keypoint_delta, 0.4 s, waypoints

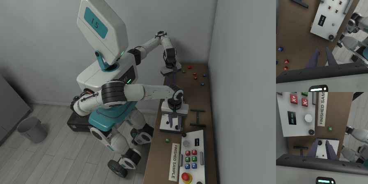R 86 787 557, 0 100 0, -95 0 31, 32. L 116 785 898, 0 100 -1, -95 0 -30, 32. Base. Camera 868, -11 67 74, 99 16 0

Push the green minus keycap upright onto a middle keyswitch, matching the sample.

R472501474497500541503500461 L556499600515501479486500524 B500500500
